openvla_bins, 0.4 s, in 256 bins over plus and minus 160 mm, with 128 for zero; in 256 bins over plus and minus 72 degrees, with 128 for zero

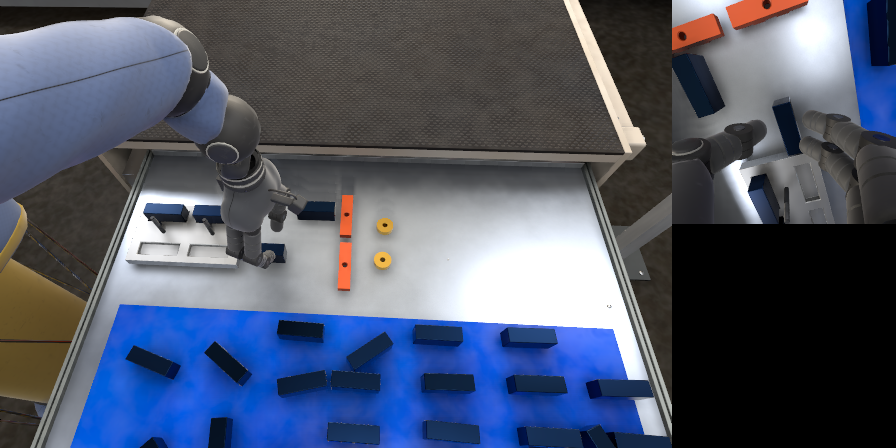R -117 23 677, 3 50 87, -40 80 -44, 35, tips 0 -30 177, 15 28 178, -15 28 178. Base. Camera 670, -3 -50 -86

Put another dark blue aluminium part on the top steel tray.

110 106 118 130 163 188 60 128 128 128 128 128 128 128 128 128 128 128 128
